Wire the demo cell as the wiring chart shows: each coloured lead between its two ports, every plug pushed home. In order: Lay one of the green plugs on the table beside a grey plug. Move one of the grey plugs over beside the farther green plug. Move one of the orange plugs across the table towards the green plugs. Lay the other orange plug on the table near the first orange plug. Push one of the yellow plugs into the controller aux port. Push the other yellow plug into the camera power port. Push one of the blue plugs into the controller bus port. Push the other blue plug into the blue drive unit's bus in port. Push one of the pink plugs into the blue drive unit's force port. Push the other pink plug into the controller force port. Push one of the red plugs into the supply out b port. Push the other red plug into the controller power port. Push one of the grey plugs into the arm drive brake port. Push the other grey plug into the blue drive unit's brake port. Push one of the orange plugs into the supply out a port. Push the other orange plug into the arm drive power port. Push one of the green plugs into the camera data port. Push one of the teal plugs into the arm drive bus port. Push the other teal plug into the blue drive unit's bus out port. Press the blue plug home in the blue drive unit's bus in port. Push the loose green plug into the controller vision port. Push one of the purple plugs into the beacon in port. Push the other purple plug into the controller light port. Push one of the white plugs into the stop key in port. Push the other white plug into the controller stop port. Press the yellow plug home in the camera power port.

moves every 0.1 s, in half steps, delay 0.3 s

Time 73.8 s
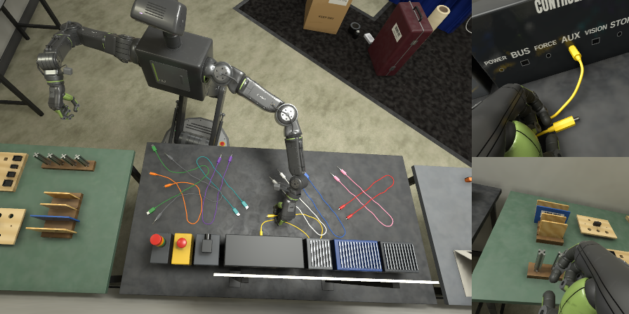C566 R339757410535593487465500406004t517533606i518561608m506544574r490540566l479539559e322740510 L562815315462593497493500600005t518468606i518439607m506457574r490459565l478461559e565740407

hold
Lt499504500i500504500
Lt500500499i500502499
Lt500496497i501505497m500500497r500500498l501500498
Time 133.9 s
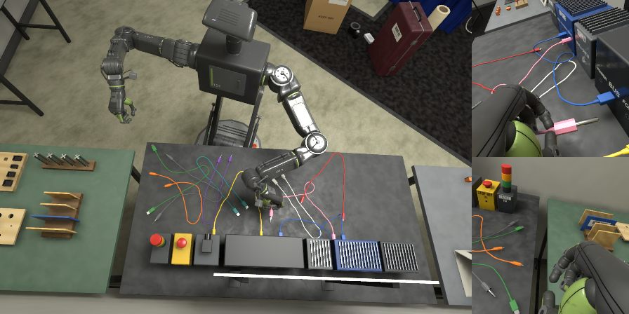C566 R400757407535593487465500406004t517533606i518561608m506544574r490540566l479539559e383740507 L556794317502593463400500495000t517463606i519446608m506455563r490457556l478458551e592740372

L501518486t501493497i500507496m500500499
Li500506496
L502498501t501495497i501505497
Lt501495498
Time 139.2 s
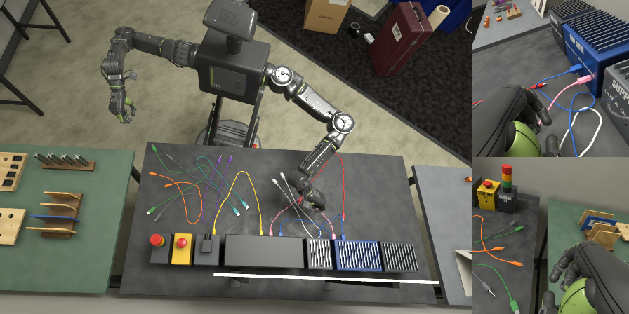C566 R400757407535593487465500406004t517533606i518561608m506544574r490540566l479539559e383740507 L603791316498593463400499502005t517468606i518439608m506457574r490460566l479461559e620734393

L619534526500512500500
L601550523500510500500
L565560515498506499500
L528562506
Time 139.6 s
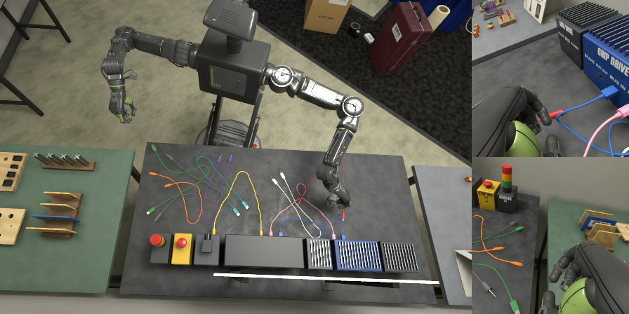C566 R400757407535593487465500406004t517533606i518561608m506544574r490540566l479539559e383740507 L631794322495593463401499512005t517468606i518439608m506457574r490460566l479461559e632730410

L507540501
L500512500501500498500
L497498500
L497496500500500500500
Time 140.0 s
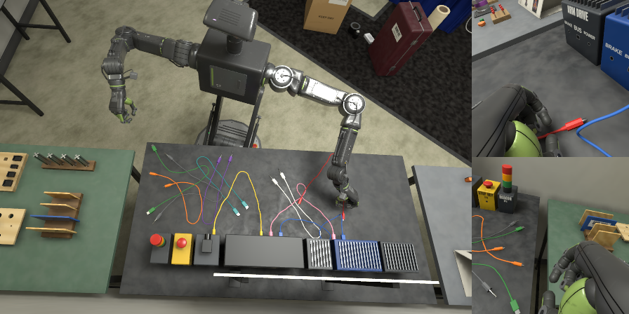C566 R401757407535593487465500406004t517533606i518561608m506544574r490540566l479539559e383740507 L643807325494593463401500516005t517468606i518439608m506457574r490460566l479461559e634730415

L500500497
L508512481
L513526467
L508534476
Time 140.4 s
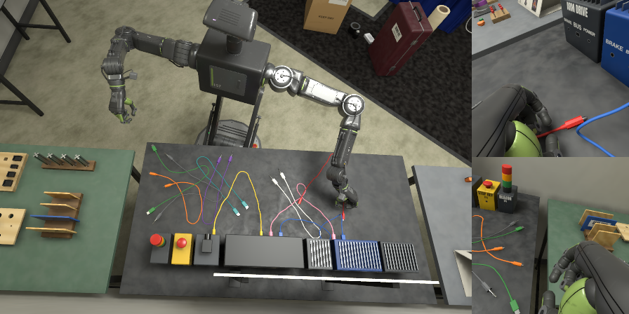C566 R400757407535593487465500406004t517533606i518561608m506544574r490540566l479539559e383740507 L643807325494593463401500516005t517468606i518439608m506457574r490460566l479461559e633730414

L503534492
L502520501
hold
hold
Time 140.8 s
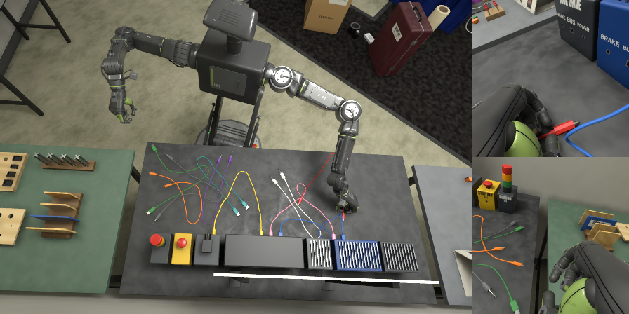C566 R400757407535593487465500406004t517533606i518561608m506544574r490540566l479539559e383740507 L645814320494593463401500516005t517468606i518439608m506457574r490460566l479461559e631734409

L499500502
Lt500495500i500505500
hold
hold
Li501505500
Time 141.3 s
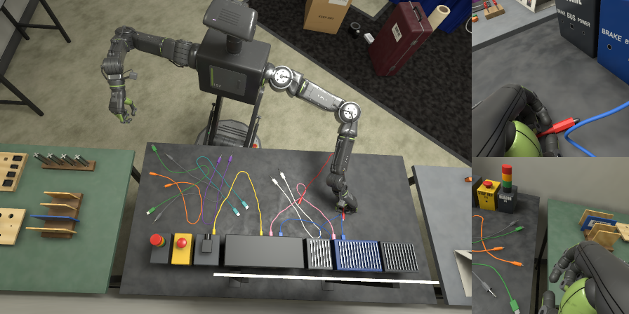C566 R400757407535593487465500406004t517533606i518561608m506544574r490540566l479539559e383740507 L646815320494593463401500516005t517467606i518439608m506457574r490460566l479461559e630735408

Lt500502500i500501500
Lt500498498i501504498m500500498r500499498l500500499
Lt501493496i502508496m500500497r500500497l501500497
Lm500500497
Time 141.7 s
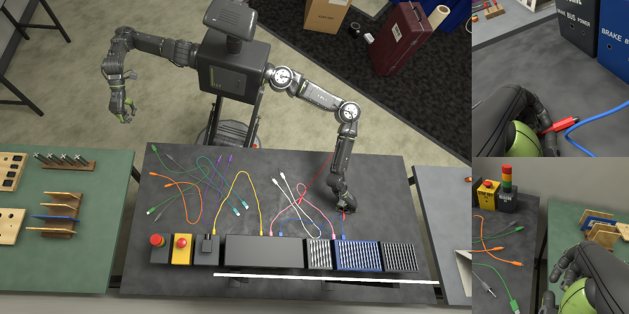C566 R400757407535593487465500406004t517533606i518561608m506544574r490540566l479539559e383740507 L645815320494593463401500516000t518463606i519444608m507457574r490460566l479461559e630735408

Lt500496499i500504499m500500497r500500497l501499497
L500492500t500497499m500500497r500500497l501500497
L500482500m500500497
L497466500t500496498m500500497r500500497l500500498
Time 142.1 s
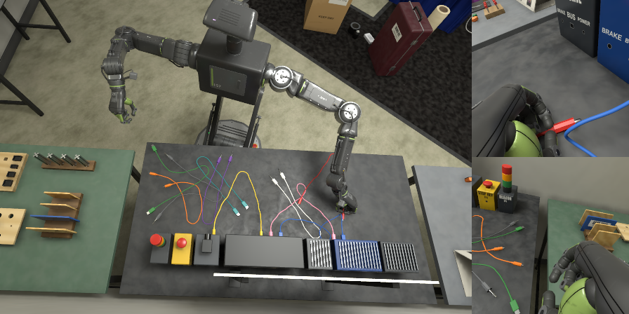C566 R400757407535593487465500406004t517533606i518561608m506544574r490540566l479539559e383740507 L645815320494593463401500516000t518463605i521447607m507457572r490460563l479461557e630735408

L493450499m500500497l500499498
L482430496500496500500
L465420496500492500500m500500497r500499498
L436428491500490500500t501495498i501504498m500499498l500499499
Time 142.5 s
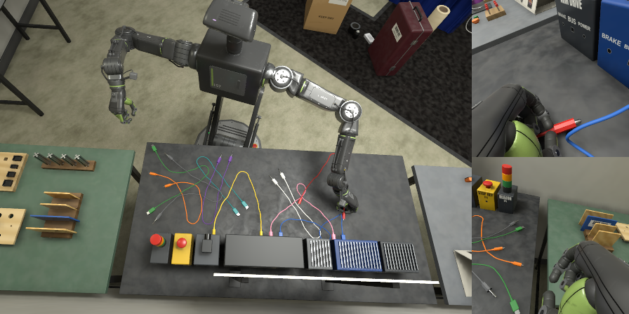C566 R401757407535593487465500406004t517533606i518561608m506544574r490540566l479539559e383740507 L645812320494593463401500516000t517463606i519447608m507456568r490460560l479461554e631733409

L413444485500488500500i501505497m500499498e488496470
L398464481500488500500t501493497i501506497m500499498r499499499l500499499e475502450
L392482479500488500500t501492496i501507496l500499499e467508441
L388498478502488501500i501508496r500499499
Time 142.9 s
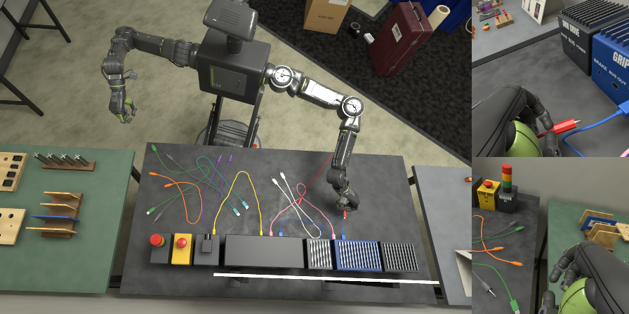C566 R401757407535593487465500406004t517533606i518561608m506544574r490540566l479539559e383740507 L638797319496593463401500511000t517463606i519447608m507456565r490459558l479459552e632731411

L390504475502488501500i501507496r500499499
L399518470500488500500t501493497i501506497
L414530464500490500500t501496498i501504498r500499499
L444538461500494500500
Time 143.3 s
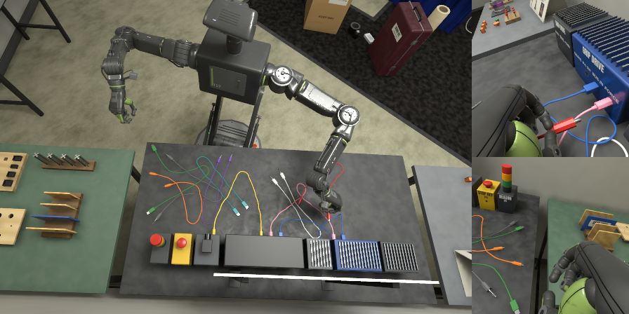C566 R400757407535593487465500406004t517533606i518561608m506544574r490540566l479539559e383741507 L618792315499593462400500503000t517463606i519447608m507455563r490459557l478458551e625732399

L474540465r500499500
L492526481t501494497i501505497
Lt501493497i501506497
Lt501494497i501505497
